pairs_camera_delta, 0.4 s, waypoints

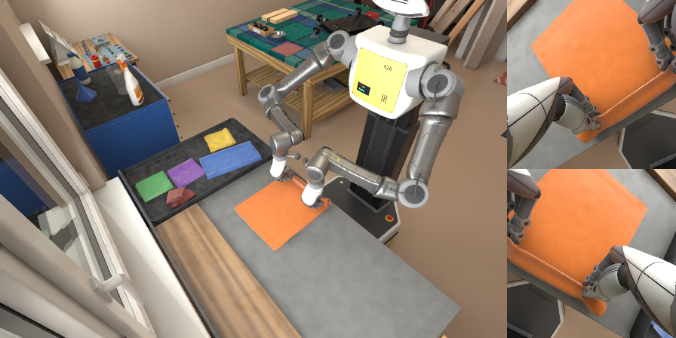R 167 36 1377, 55 26 79, -59 80 14, 1, tips 16 37 137, 25 53 135, 7 54 136, -11 51 131. L 276 130 1276, 55 26 79, 59 -80 -15, 2, tips 16 -36 136, 25 -54 136, 6 -55 135, -11 -52 132. Base. Camera 1061, -7 -69 -72

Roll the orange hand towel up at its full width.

R: position x=-11 y=+5 z=-6 rotation rx=-4.4 ry=-4.0 rz=+4.4 grip=+31 thumb thumb_x=-2 thumb_y=-12 thumb_z=-3 index index_x=+0 index_y=+24 index_z=+0 middle middle_x=-1 middle_y=+18 middle_z=-2 ring ring_x=+0 ring_y=+23 ring_z=+1 | L: position x=-9 y=+5 z=-6 rotation rx=-4.3 ry=-4.0 rz=+4.4 grip=+30 thumb thumb_x=-2 thumb_y=+12 thumb_z=-2 index index_x=+0 index_y=-23 index_z=+0 middle middle_x=+0 middle_y=-22 middle_z=+0 ring ring_x=+0 ring_y=-22 ring_z=+0 | base forward=+0 left=+0 turn_left=+0.0
